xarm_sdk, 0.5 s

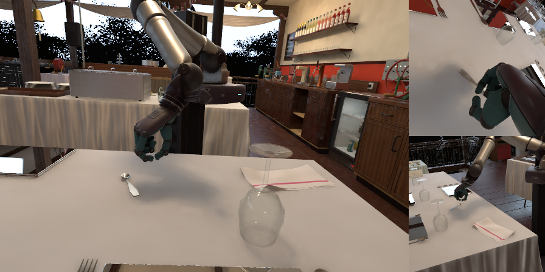R 313 -488 54, 0 0 -100, -9 -100 0, 0, tips 17 36 107, 19 56 108, 7 43 74, -10 40 65, -21 39 59. Camera 773 -811 285, -65 71 -27, 73 68 6
arm.set_servo_cartesian([312.8, -487.7, 53.9, 179.9, -0.2, -5.1])
arm.set_gripper_position(0)
arm.move_thumb(17.3, 36.5, 106.5)
arm.move_index(18.7, 56.2, 107.6)
arm.move_middle(6.7, 43.4, 73.5)
arm.move_ring(-9.8, 40.2, 64.8)
arm.move_little(-21.4, 39.1, 58.9)

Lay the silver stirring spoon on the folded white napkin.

arm.set_servo_cartesian([292.3, -541.4, 16.9, 180.1, -0.1, -15.0])
arm.set_gripper_position(102)
arm.move_thumb(17.2, 28.2, 106.9)
arm.move_index(16.9, 65.6, 107.6)
arm.move_middle(6.6, 43.5, 74.6)
arm.move_ring(-9.8, 40.2, 65.9)
arm.move_little(-21.2, 39.1, 59.0)
